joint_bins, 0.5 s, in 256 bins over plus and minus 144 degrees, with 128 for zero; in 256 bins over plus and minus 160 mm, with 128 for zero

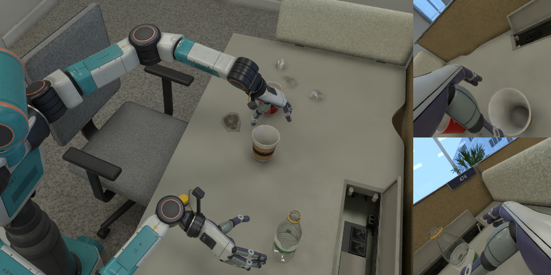R joints 80 18 -73 92 0 -76 152, 741 33 161, 76 55 -34, 59 -81 0, 93, tips 15 -10 122, 21 103 119, 4 105 123, -13 105 119, -28 102 98. L joints 120 57 -108 72 73 -65 50, 695 456 156, 0 0 -100, -87 -49 0, 93, tips 15 10 122, 24 -104 119, 7 -105 123, -8 -32 78, -18 -32 70. Torso joints 231. Camera 772 -474 1106, -20 63 -75, 95 31 1

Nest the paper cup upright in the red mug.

128 128 128 128 128 128 128 255 128 128 128 128 128 128 128 128 128 128 128 128 128 128 128 126 128 125 133 125 130 135 255 128 128 128 128 128 128 128 128 128 128 128 128 128 128 128 128
